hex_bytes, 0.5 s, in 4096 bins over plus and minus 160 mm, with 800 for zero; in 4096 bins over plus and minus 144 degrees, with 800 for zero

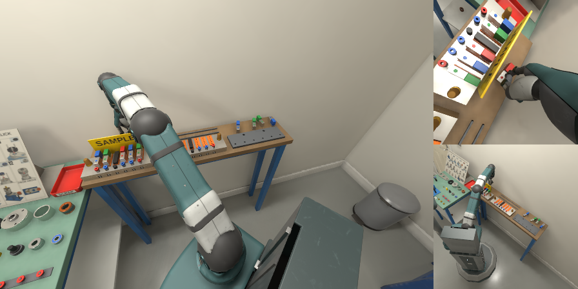R -377 500 609, 54 83 12, -83 55 -3, 0, tips 33 78 95, 29 110 121, 6 40 64. Base. Head -53 44. Camera 600, 0 69 72, 100 0 0

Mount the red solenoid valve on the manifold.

80B8388528038007FFFFF800800800800800800800800800800800800800800
